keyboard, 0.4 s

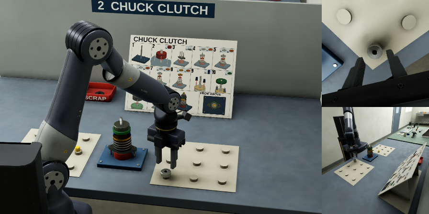R 13 952 1412, 0 100 0, 84 0 -55, 43. Base. Camera 1012, 0 47 88, 100 0 0

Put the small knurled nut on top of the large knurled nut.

> a1 f19
